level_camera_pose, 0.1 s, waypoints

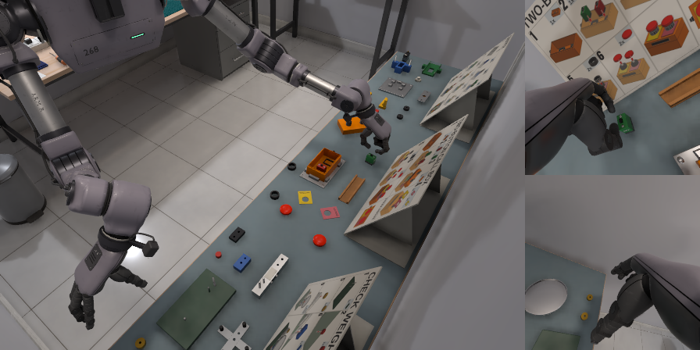R -311 681 298, 6 99 -10, -76 -2 -65, 96, tips 15 -12 123, 26 105 124, 5 106 125, -16 106 122, -40 102 103. L 375 864 923, 0 100 0, -83 0 56, 9, tips 16 -29 109, 22 -63 110, 5 -44 74, -11 -40 66, -27 -37 59. Base. Camera 1720, -2 73 68, 100 2 0
R422670324506599490424498435096t500500500i500500500m500500500r500500500l500500500 L594716481500600500417500556009t500500500i500500500m500500500r500500500l500500500 B500500500

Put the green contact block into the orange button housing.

L594717480500600500417500556010m500500499r500500499l500500499
